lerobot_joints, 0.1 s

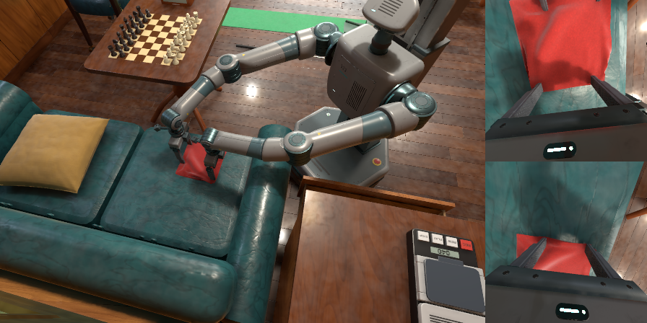R joints 81 24 -86 44 -96 83 65, 798 -306 464, 0 0 -100, -71 -71 0, 100. L joints 84 -12 -100 41 97 -76 5, 706 -151 470, -1 -9 -100, -73 -68 7, 124. Torso joints 317. Camera 885 471 1604, -22 -44 -87, -85 52 -5
{"right_j1.pos": 80.5, "right_j2.pos": 24.2, "right_j3.pos": -86.3, "right_j4.pos": 43.7, "right_j5.pos": -96.1, "right_j6.pos": 83.4, "right_j7.pos": 64.7, "right_grip.pos": 78, "left_j1.pos": 84.4, "left_j2.pos": -12.0, "left_j3.pos": -99.8, "left_j4.pos": 40.6, "left_j5.pos": 96.8, "left_j6.pos": -76.3, "left_j7.pos": 5.1, "left_grip.pos": 97, "t1.pos": 317.0}

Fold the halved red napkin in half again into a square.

{"right_j1.pos": 80.3, "right_j2.pos": 24.4, "right_j3.pos": -86.3, "right_j4.pos": 43.9, "right_j5.pos": -96.2, "right_j6.pos": 82.9, "right_j7.pos": 64.7, "right_grip.pos": 78, "left_j1.pos": 84.5, "left_j2.pos": -12.0, "left_j3.pos": -99.6, "left_j4.pos": 40.5, "left_j5.pos": 96.9, "left_j6.pos": -76.5, "left_j7.pos": 5.0, "left_grip.pos": 97, "t1.pos": 316.6}
